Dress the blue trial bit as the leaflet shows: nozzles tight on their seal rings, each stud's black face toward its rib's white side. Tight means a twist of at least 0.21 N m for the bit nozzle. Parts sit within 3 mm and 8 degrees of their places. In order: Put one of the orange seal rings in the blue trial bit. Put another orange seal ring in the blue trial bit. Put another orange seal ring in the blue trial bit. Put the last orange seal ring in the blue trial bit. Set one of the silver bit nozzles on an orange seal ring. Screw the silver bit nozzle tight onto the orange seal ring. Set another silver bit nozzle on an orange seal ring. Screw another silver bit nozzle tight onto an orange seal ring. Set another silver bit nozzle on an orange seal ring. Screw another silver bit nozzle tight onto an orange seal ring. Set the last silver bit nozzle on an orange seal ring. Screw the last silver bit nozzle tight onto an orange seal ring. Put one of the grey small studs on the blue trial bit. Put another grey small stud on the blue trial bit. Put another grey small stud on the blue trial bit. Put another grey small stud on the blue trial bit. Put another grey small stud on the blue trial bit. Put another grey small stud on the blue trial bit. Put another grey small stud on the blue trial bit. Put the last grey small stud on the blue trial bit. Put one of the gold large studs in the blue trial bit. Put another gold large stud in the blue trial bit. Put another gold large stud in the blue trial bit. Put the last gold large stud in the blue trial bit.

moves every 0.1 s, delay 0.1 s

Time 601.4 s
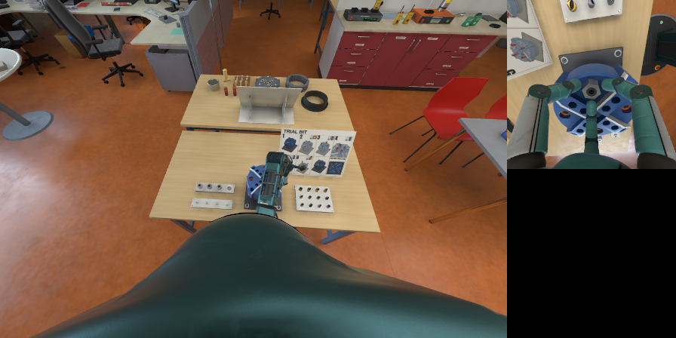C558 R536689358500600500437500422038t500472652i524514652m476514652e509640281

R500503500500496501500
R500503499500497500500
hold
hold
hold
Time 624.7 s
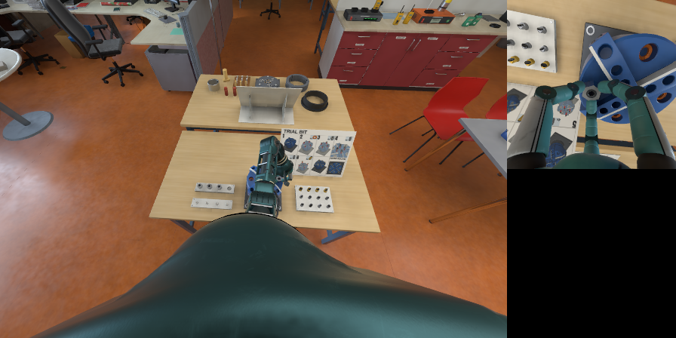C558 R536691358500600500412500547025t500479652i518510652m482511652e510628302

R500500499500514501500i488495494m515495493
R500500499500510500500i488496495m515495494
R500500499500507500500i488496495m515495494
R500500499500504500500i488496495m515495494
Ri488496494m515495493
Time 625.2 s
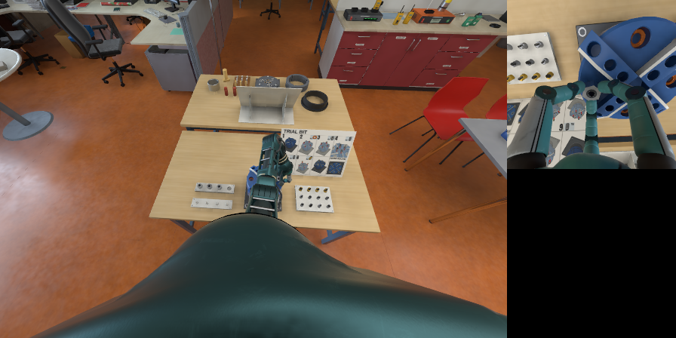C558 R536691358500600501423500564025t500480652i518510651m481511652e511626304

Ri488496495m515495493
Rt500512495i486495494m517494492
Rt500514493i483494492m520493490
Rt500515493i482493491m521492489
Ri482493491m521492489
Ri482493491m521492489
Ri482493491m521493489
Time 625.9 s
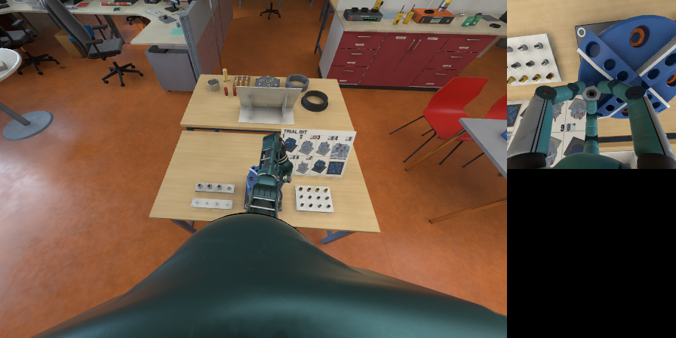C558 R536691358500600500423500564024t500480652i517510651m482511652e511626304

Ri482494491m521493489
R500499499t500507497i491497496m511496496
R500498499t500500501i499500500m500500501
R500496499500499500500t500499500i501500500m499500500
R500494500500496500500t500499500i501501500m499501500
R500494500500491500500t500498499i502501500m499500499
R500496500500486500500t500497499i502501500m499501499
R500499499500482500500t500495500i504502500m497502500
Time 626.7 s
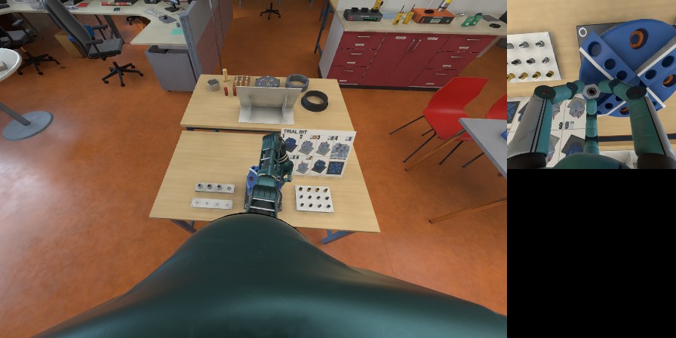C558 R536689358500600500418500557029t500477652i519511652m479512652e510627302

R500499500500481500500
R500500500500481500500i503502500
R501500500500481500500
R501500500500481500500t500499500i501501501
R500500500500481500500
